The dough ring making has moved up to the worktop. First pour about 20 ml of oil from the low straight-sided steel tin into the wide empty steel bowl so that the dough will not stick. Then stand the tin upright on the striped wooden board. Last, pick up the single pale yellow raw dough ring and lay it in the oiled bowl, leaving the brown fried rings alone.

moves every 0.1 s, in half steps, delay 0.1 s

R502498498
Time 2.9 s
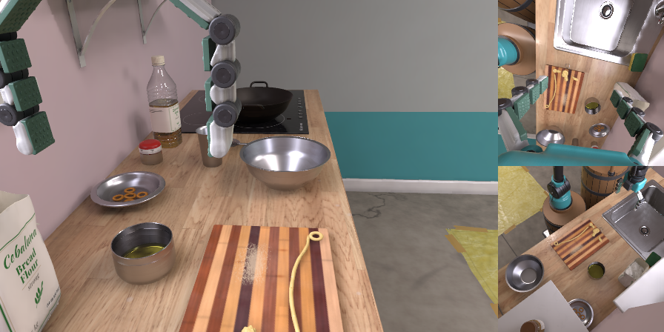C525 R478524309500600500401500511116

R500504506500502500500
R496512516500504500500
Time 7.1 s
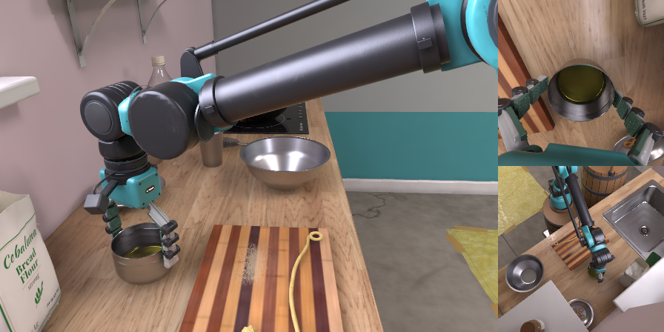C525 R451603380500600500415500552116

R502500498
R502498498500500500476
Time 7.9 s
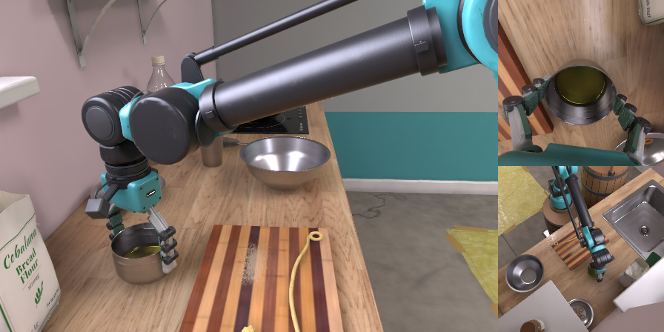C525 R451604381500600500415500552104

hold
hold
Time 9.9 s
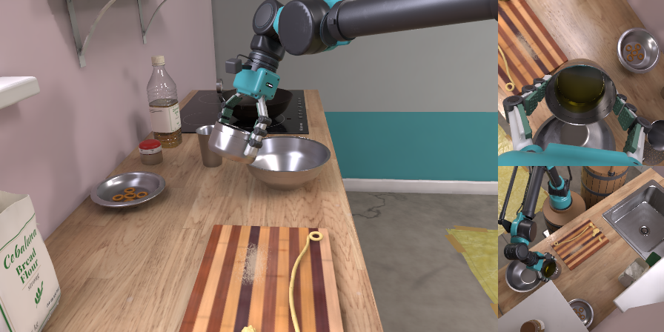C525 R493572434458586470443500582103

R554500567481504528500
R545508557483502522500
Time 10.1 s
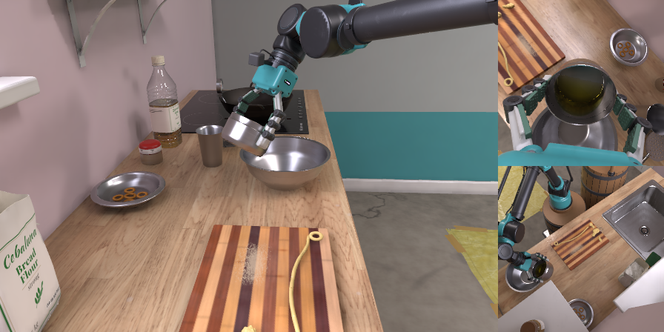C525 R499572441448578465444500583103

R537508543488500518500
R525506529492498514500
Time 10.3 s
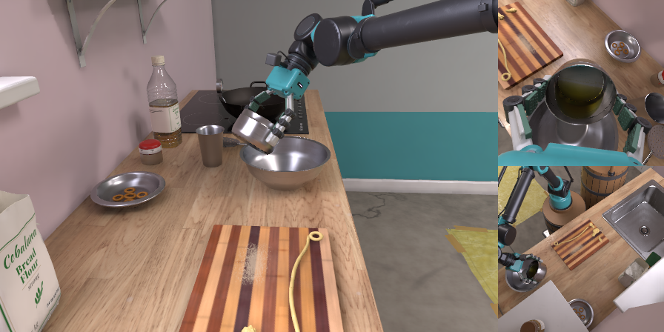C525 R503573446443572461444500583103

R518502518494500508500
hold
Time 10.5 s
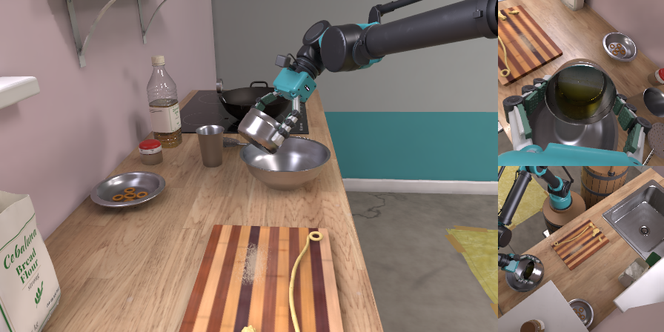C525 R505574449440569459444500583103

R504496500500500500500
hold
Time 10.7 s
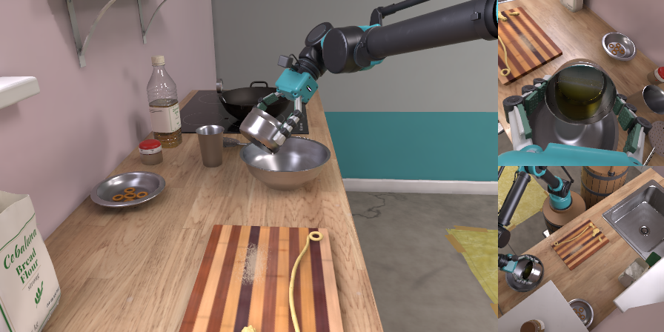C525 R505574449440569459444500583103

hold
hold
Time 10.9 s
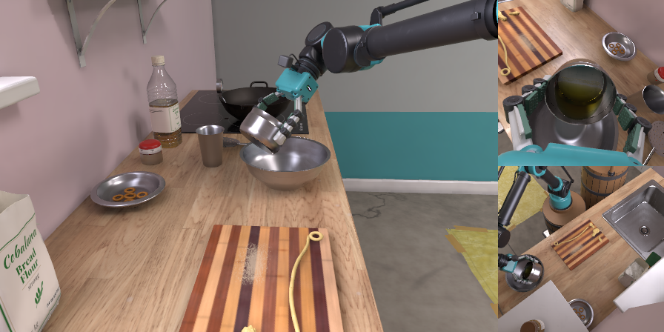C525 R505574449440569459444500583103

hold
hold
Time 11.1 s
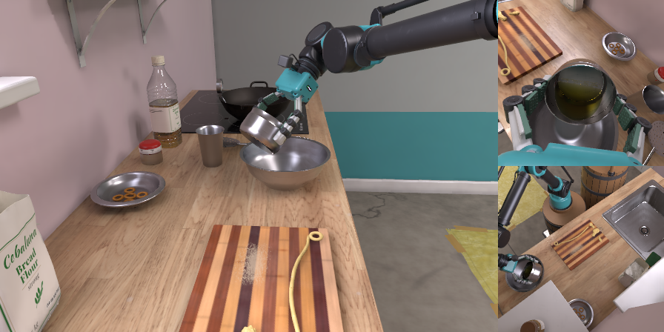C525 R505574449440569459444500583103

hold
hold
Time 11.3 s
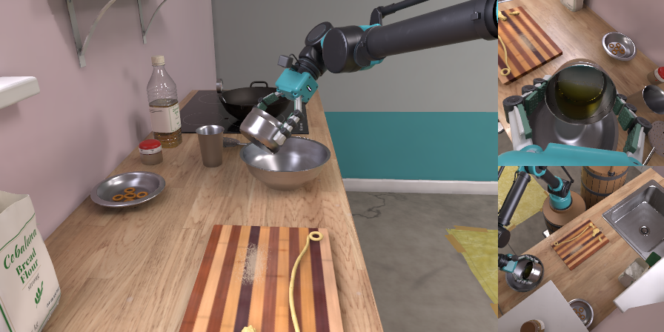C525 R505574449440569459444500583103

R502496498500500502500
hold
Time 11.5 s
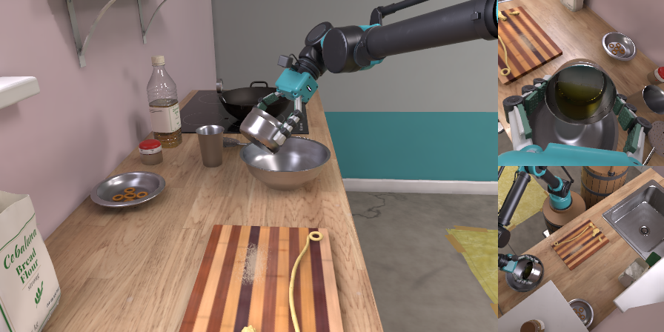C525 R505574449440569459444500583103

hold
hold
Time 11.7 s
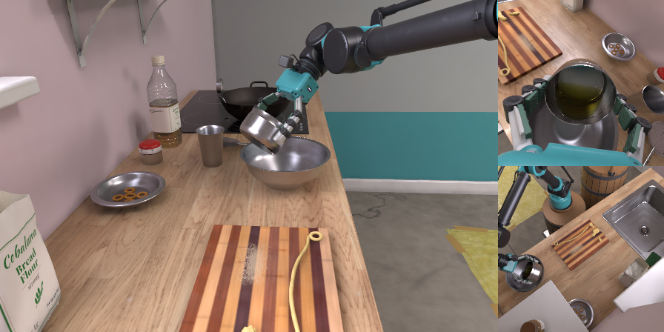C525 R505574449439568459444500583103

hold
hold
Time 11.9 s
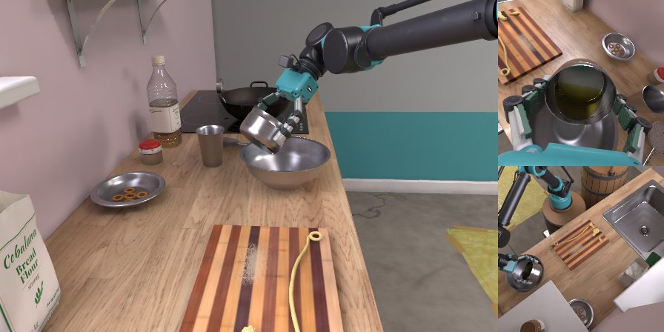C525 R505574449440568459444500583103

hold
hold
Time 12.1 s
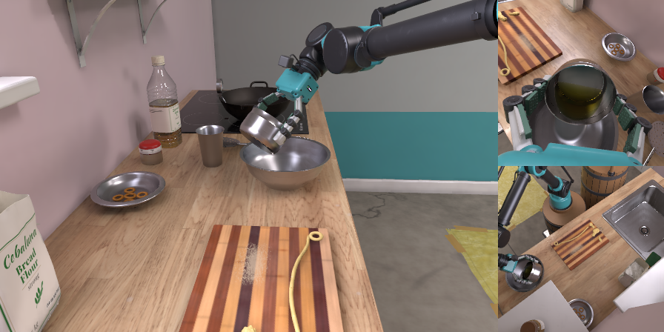C525 R505574449440568459444500583103

R502496498496500506500
R502496498494500512500
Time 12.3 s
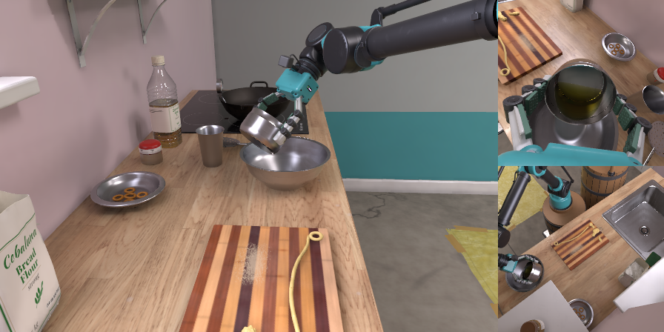C525 R505574449437566458444500583103

R504496500492500514500
R504494500492500512500
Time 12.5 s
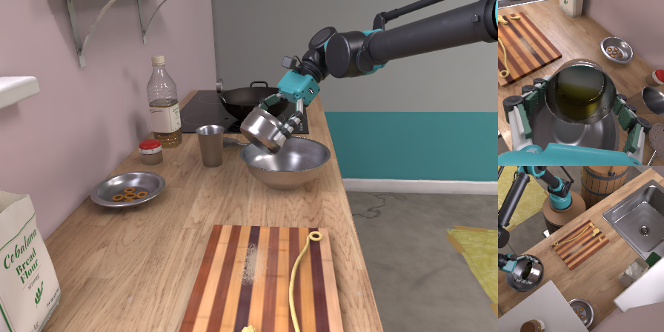C525 R506574449434561456444500583103

R504494498492500512500
R504494498492500512500
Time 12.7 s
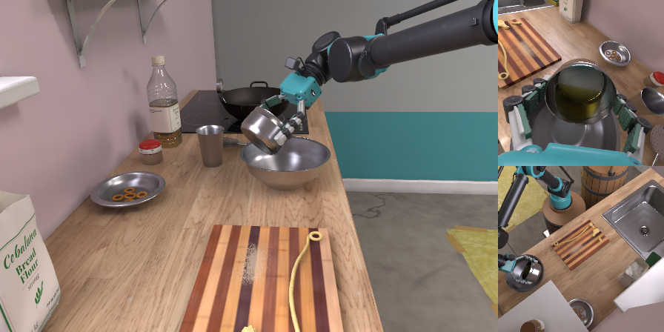C525 R506574449432558455444500583103

R504496500492500510500
R504496500494498508500
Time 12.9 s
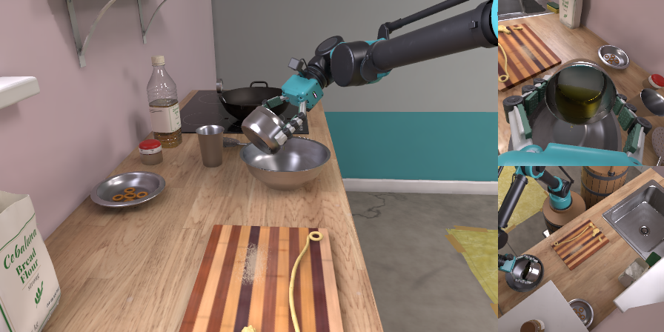C525 R506574449430553453444500583103

R502496500496498506500
R502496498498500504500
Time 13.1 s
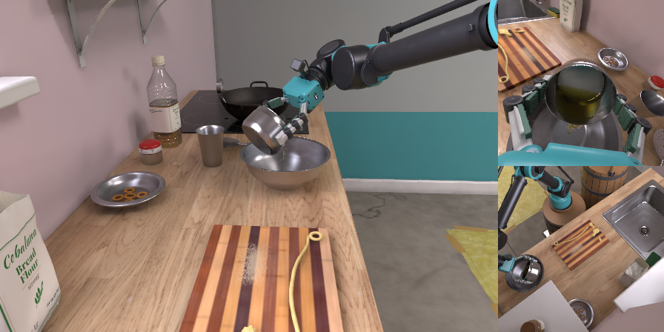C525 R506574450429551452444500583103

R502496498498500504500
hold
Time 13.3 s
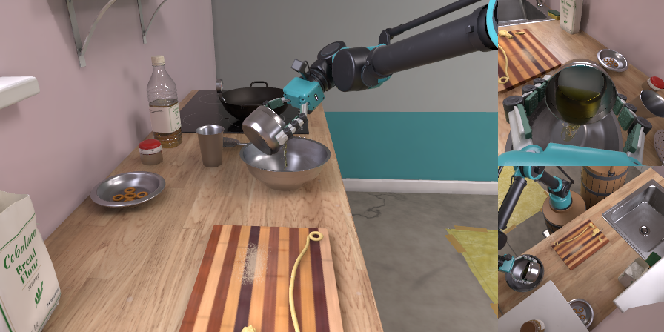C525 R506574450428550451444500583103

R502496498500500502500
hold
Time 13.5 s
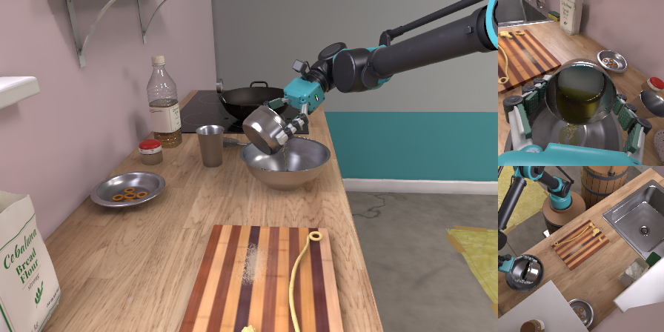C525 R506574450428549451444500583103

hold
hold
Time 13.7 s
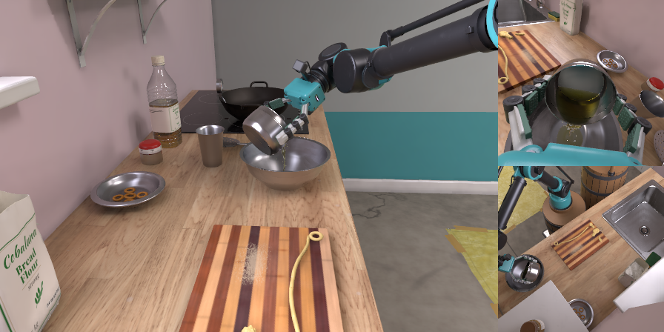C525 R506574450428549451444500583103

hold
hold
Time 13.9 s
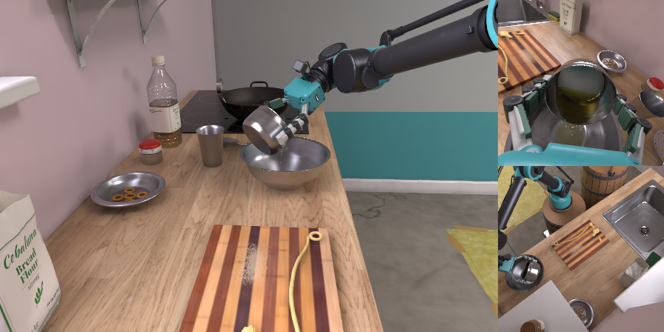C525 R506574450428549451444500583103

R500496498504500494500
R498496496508500486500
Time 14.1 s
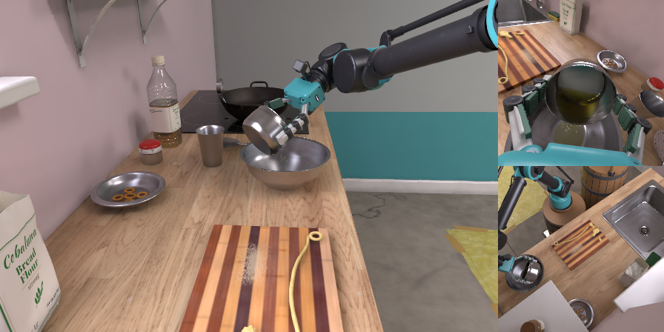C525 R506574450429551452444500583103

R496498494515500478500
R496498494519500474500
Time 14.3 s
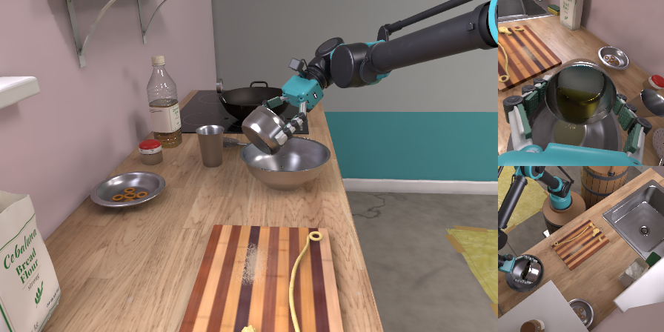C525 R506574449433559454444500583103

R498498496519502476500
R500498496515500480500
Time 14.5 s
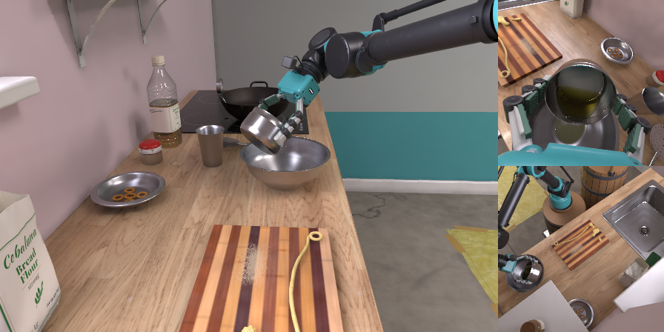C525 R505574449439568459444500583103

R500498498508500490500
hold
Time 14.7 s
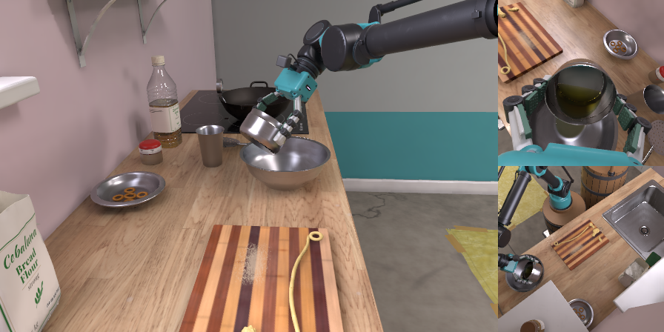C525 R505574449443572461444500583103

hold
hold
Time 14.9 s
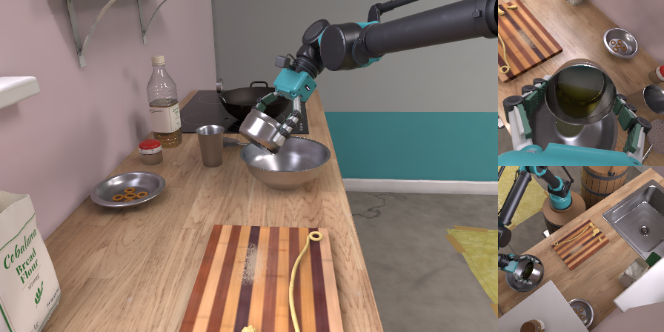C525 R505574449442572461444500583103

hold
hold
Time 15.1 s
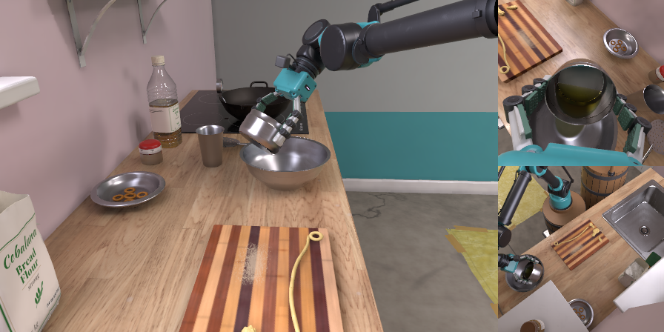C525 R505574449442572461444500583103

hold
hold
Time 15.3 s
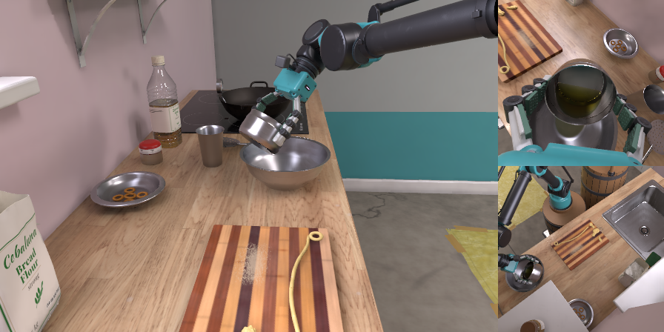C525 R505574449442572461444500583103

hold
hold
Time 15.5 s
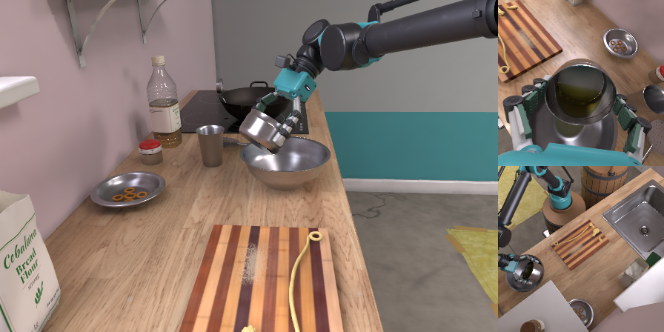C525 R505574449442572461444500583103

hold
hold
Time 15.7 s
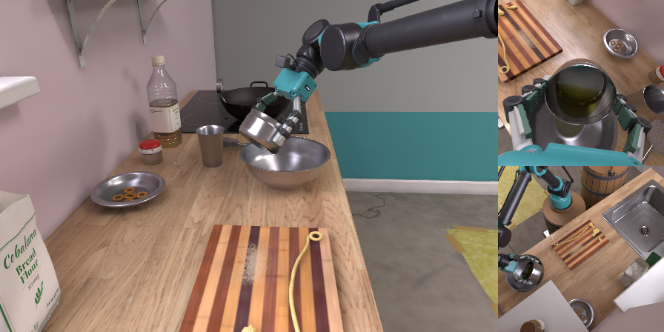C525 R505574449442572461444500583103

R500494488504500496500
R501492476506500490500
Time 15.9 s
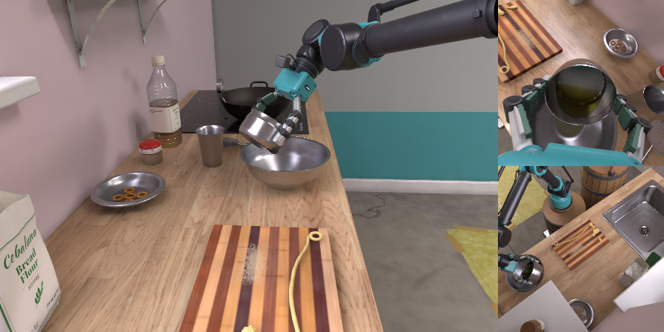C525 R505574447444574462444500583103

R499490460508500486500
R495488450512500482500
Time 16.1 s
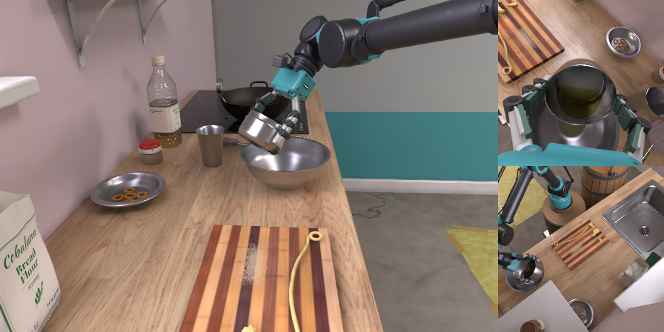C525 R505574444447577464444500583103

R494486436517500478500
R494488424519500474500
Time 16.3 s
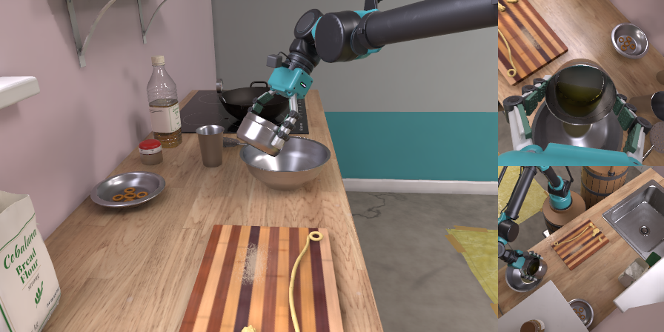C525 R503572436456585470444500583103

R492494418519500474500
R492504416519500474500
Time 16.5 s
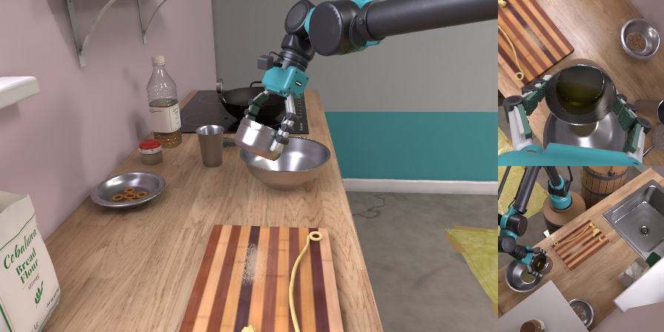C525 R502572429463589475444500583103

R492520414519500474500
R492532412519500474500
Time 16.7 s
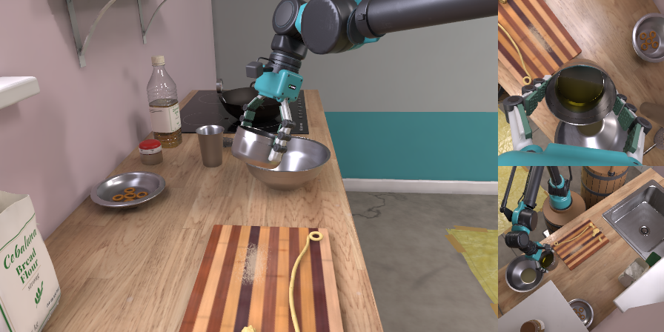C525 R501575419472594482444500583103

R490536412517500474500
R490538414515500476500
